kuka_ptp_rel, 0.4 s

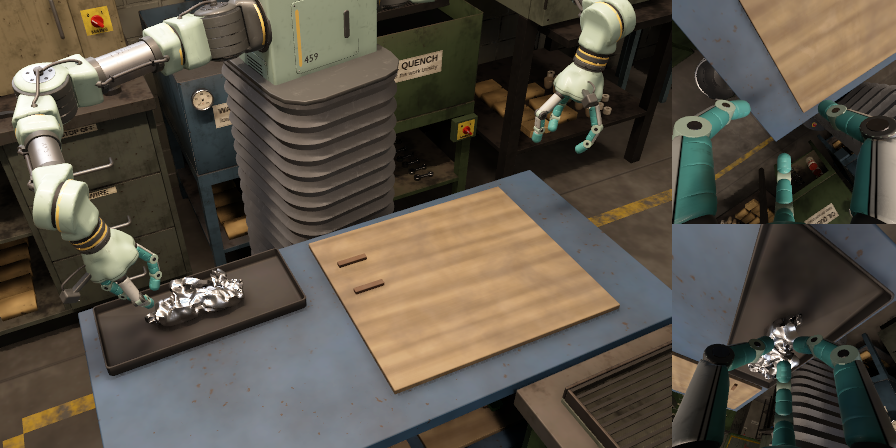R joints 103 88 -113 81 -98 95 -30, 372 -569 91, 6 31 -95, -99 16 -1, 26, tips 0 -21 146, 18 10 146, -18 10 147. L joints 101 48 -100 85 -100 100 -96, 536 267 182, -5 -25 -97, -18 -95 26, 84, tips 0 50 147, 43 -25 147, -43 -25 147. Torso joints 381. Camera 1253 -711 921, -65 40 -64, 55 83 -4

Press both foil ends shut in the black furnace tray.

R: PTP_REL {A1 2.85, A2 0.70, A3 2.72, A4 2.29, A5 -8.30, A6 7.06, A7 0.50}
R: GRIP(51.0)
R: SET_thumb({thumb_x 0.0, thumb_y -9.0, thumb_z 0.1})
R: SET_index({index_x 7.9, index_y 4.1, index_z 0.1})
R: SET_middle({middle_x -7.9, middle_y 4.1, middle_z 0.1})
L: GRIP(83.8)
